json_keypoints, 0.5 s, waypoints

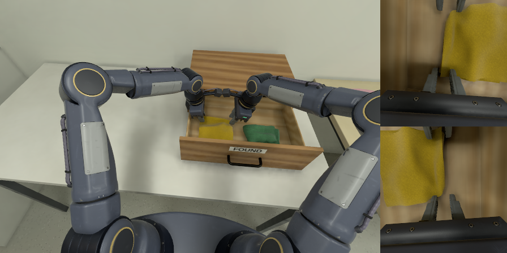R 563 -122 44, 14 22 -96, 99 1 14, 24. L 563 9 43, 15 -23 -96, -99 0 -15, 24. Base. Camera 48 7 636, 61 6 -79, 10 -99 0
{"right": {"points": [546.6, -149.1, 159.6, 541.2, -122.3, 40.7, 584.7, -121.9, 46.9]}, "left": {"points": [545.9, 36.4, 158.1, 541.9, 9.3, 39.3, 585.1, 9.2, 45.9]}, "base": [0.0, 0.0, 0.000]}

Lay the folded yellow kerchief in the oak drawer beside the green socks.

{"right": {"points": [544.5, -148.9, 185.0, 543.0, -121.7, 65.7, 590.1, -121.5, 74.8]}, "left": {"points": [543.9, 35.6, 184.4, 542.4, 9.0, 65.0, 589.3, 8.9, 74.0]}, "base": [0.0, -0.2, 0.000]}
